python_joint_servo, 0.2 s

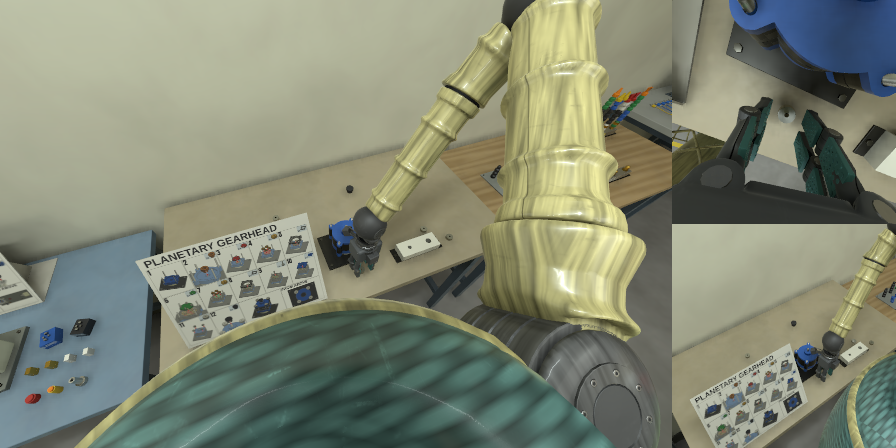R joints 120 34 15 138 -120 -35 95, 442 -245 52, 0 0 -100, 12 -99 0, 40. Torso joints 802. Base. Head -21 53. Camera 118 -27 792, 55 -22 -80, -37 -93 0
arm.servo_j([2.095, 0.599, 0.262, 2.402, -2.095, -0.605, 1.655])
arm.gripper.move(0.040)
torso.move(0.802)
base.move(0.000, 0.000, 0.000)
head.move(-0.375, 0.933)

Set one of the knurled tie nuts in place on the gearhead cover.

arm.servo_j([2.057, 0.605, 0.271, 2.380, -2.122, -0.610, 1.665])
